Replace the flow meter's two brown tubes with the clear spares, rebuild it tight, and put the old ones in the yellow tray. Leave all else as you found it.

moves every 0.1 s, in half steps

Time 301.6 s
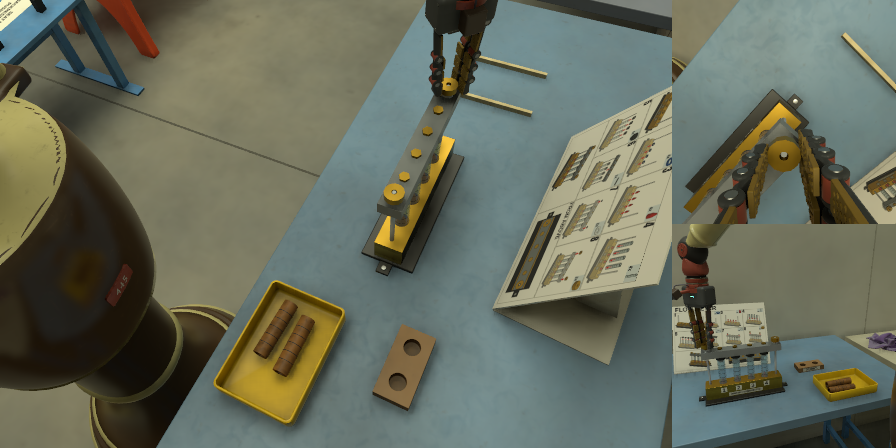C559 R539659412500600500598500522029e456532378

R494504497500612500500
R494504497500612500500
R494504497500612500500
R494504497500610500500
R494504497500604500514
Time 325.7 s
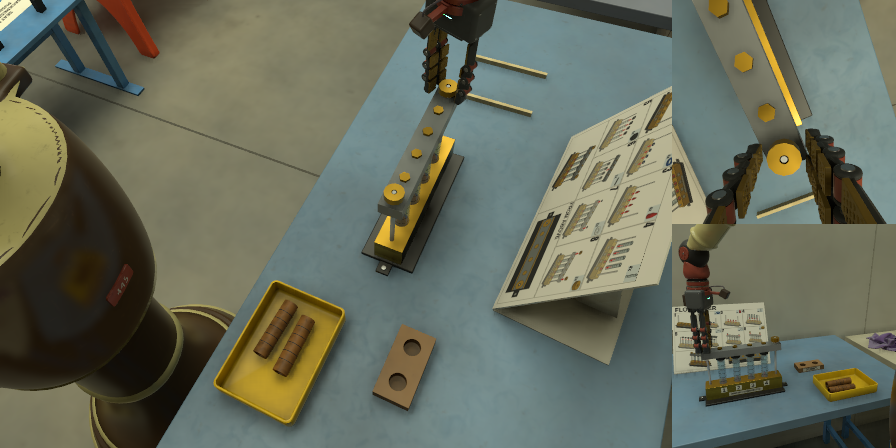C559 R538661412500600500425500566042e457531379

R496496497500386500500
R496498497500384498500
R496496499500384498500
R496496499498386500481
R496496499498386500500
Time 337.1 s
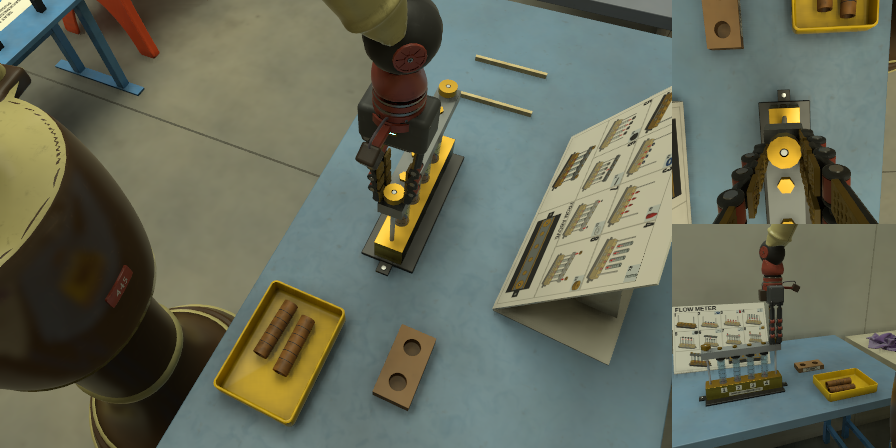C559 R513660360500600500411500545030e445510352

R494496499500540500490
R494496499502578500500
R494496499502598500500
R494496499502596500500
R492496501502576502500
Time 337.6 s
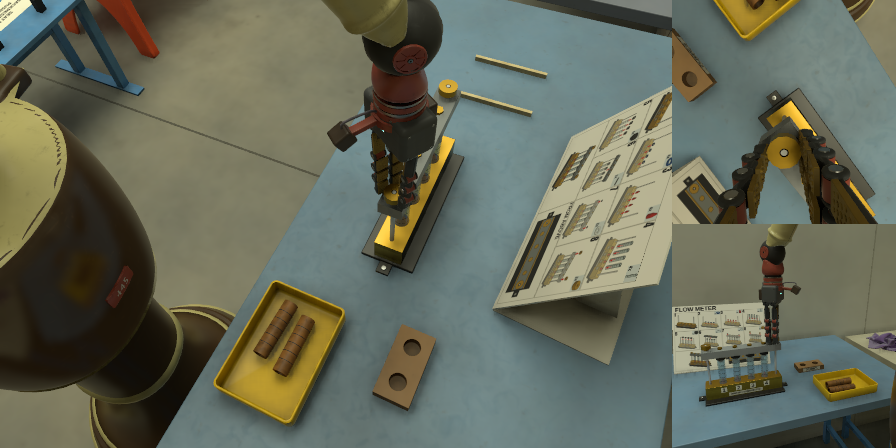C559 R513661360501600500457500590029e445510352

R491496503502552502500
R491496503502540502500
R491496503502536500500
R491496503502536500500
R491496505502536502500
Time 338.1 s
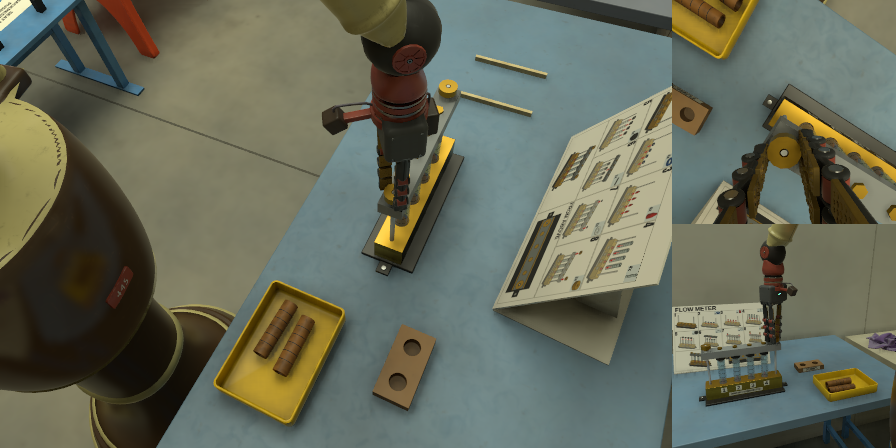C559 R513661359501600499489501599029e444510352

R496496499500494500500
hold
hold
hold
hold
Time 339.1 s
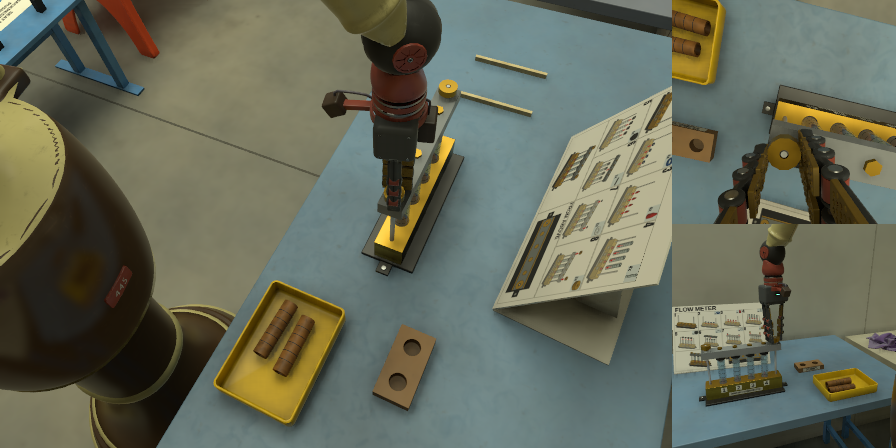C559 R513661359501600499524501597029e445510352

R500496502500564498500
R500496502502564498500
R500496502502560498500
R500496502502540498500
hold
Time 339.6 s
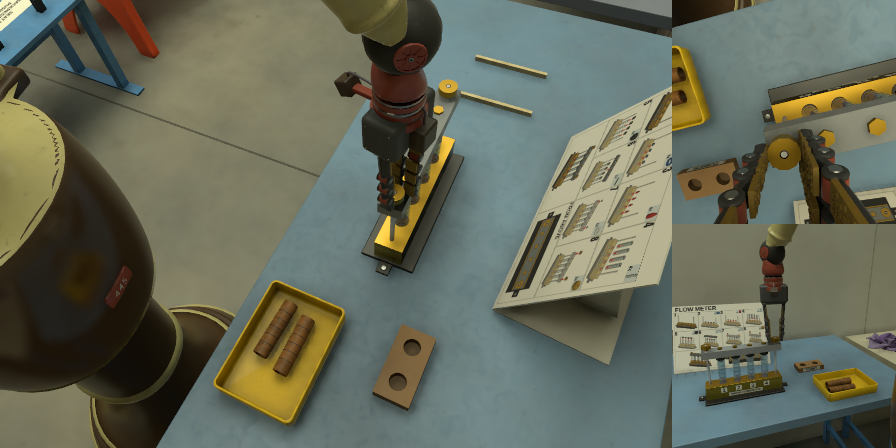C559 R513661359500600498561501579029e445510352

hold
hold
R498496500500500500500
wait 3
R498496500500500500521
hold
hold
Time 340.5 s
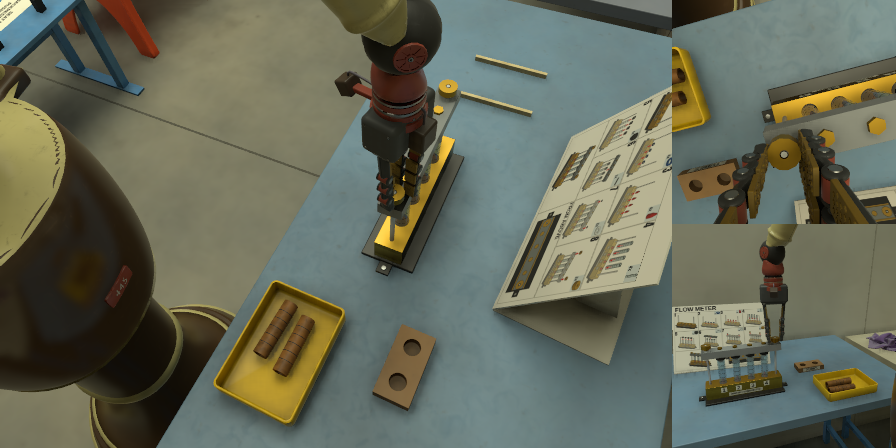C559 R513661359500600498562501578029e445510352

hold
hold
hold
R496496497
hold
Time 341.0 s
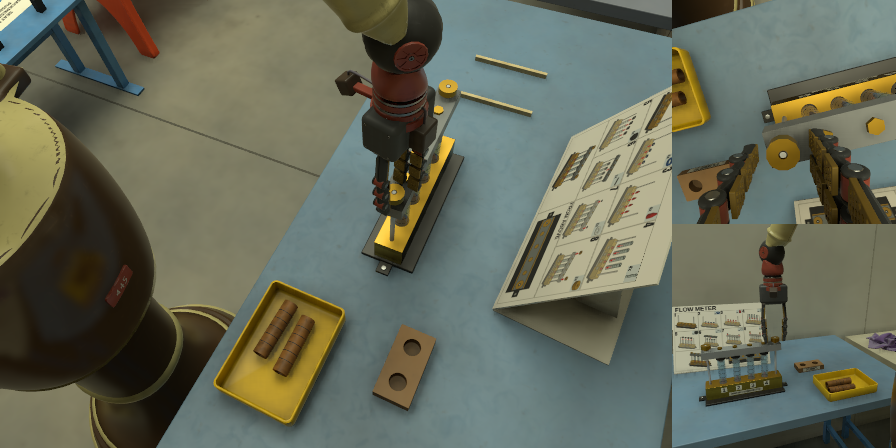C559 R513660359500600498562501578050e445510352

R496490497
R500468502502504498500
R499444504
R491422505
R479412506
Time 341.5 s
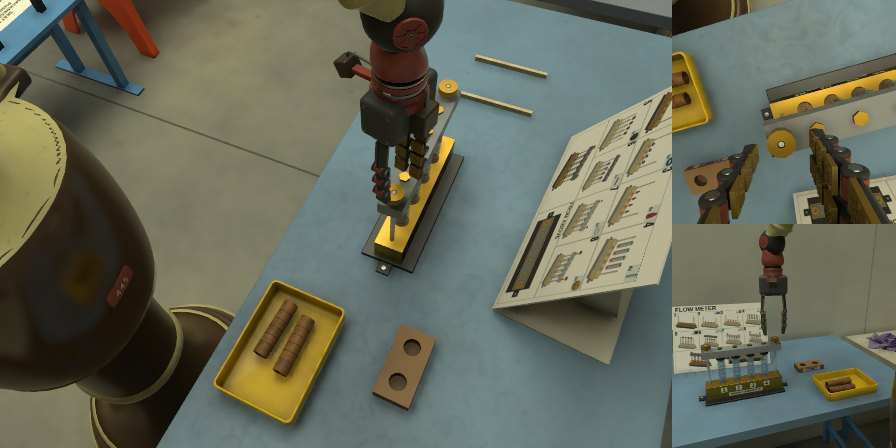C559 R512651360501600499564500577050e440504351

R465410514
R449420522502500502500
R440434528
R443448526
R454462520
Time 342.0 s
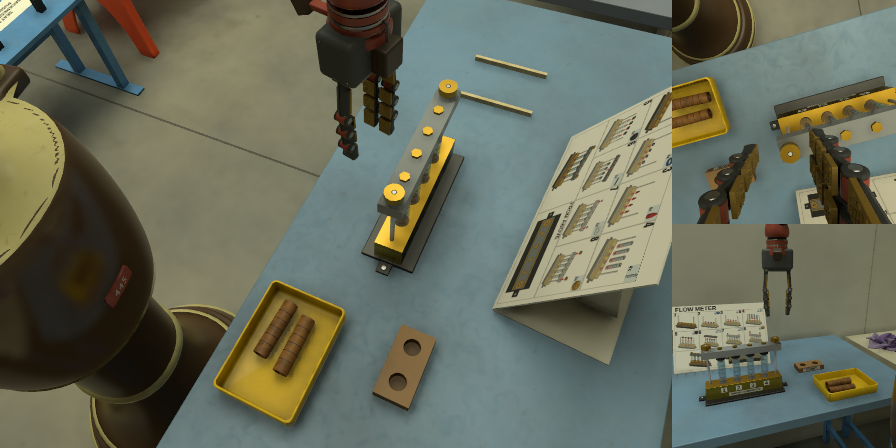C559 R501633365501600500564500577050e424491352

R469476513
R485488505
hold
hold
hold
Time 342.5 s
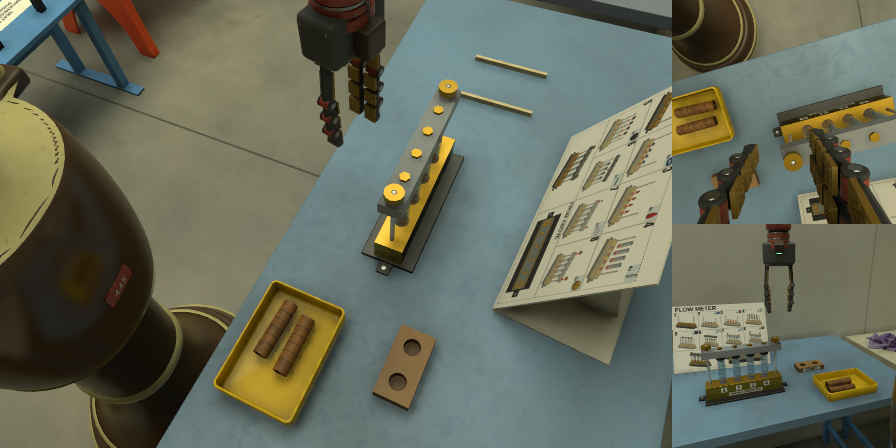C559 R497630367500600500564500577050e421489352

R494496499
hold
hold
hold
hold
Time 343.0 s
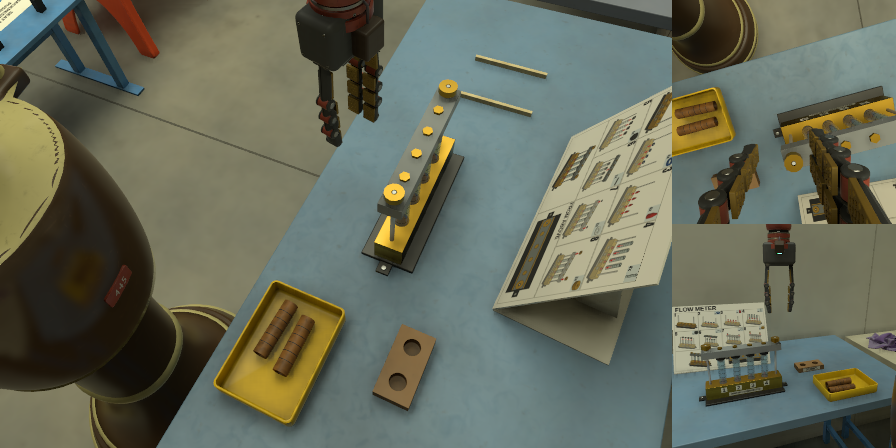C559 R497630367500600500564500577050e420489352

hold
hold
hold
hold
hold
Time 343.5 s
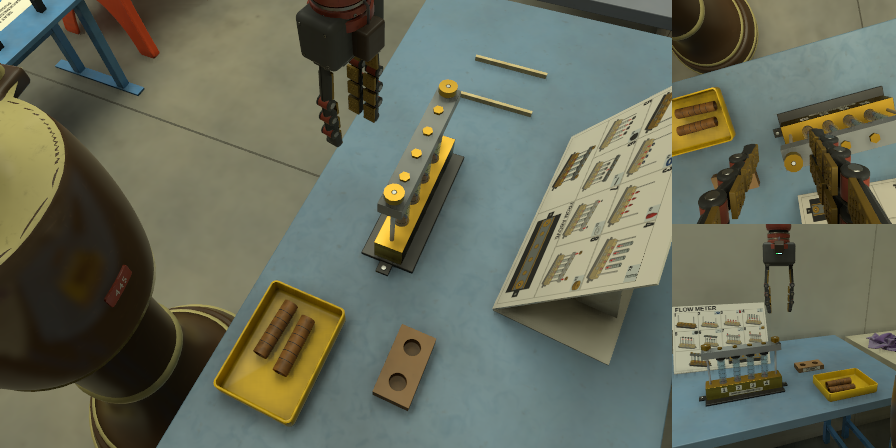C559 R497630367500600500564500577050e420489352

done
